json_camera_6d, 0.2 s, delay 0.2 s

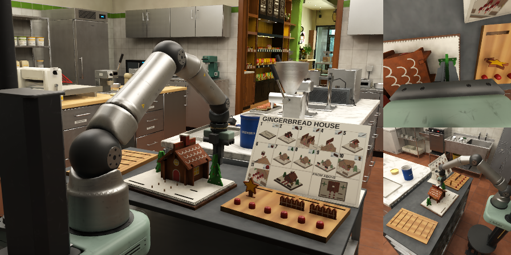R 102 129 1425, -1 98 20, 81 12 -58, 8. Base. Camera 525, 1 -98 -20
{"arm": {"position": [0.102, 0.129, 1.425], "rotation": [0.592, -0.157, 0.790, 0.806, 0.124, -0.579], "gripper": 0.008}, "base": [0.000, 0.000, 0.000]}

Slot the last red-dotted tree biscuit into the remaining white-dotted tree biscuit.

{"arm": {"position": [0.101, 0.161, 1.433], "rotation": [0.592, -0.159, 0.790, 0.806, 0.124, -0.579], "gripper": 0.008}, "base": [0.000, 0.000, 0.000]}
